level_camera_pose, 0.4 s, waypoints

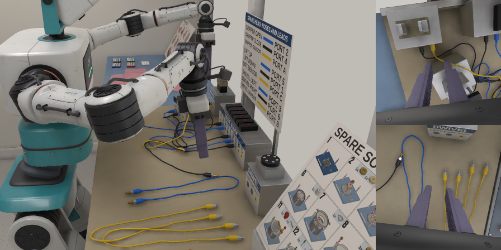R 42 479 847, 14 99 2, 12 0 -99, 27. L 81 461 1472, 3 99 -12, 16 -12 -98, 23. Base. Camera 1497, 0 43 90, 100 -1 0
R510620462514599502512500401027 L520615618503599488516488402023 B500500500

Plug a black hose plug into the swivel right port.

R514633481511599500494501400027 L504602613509599493506493400023
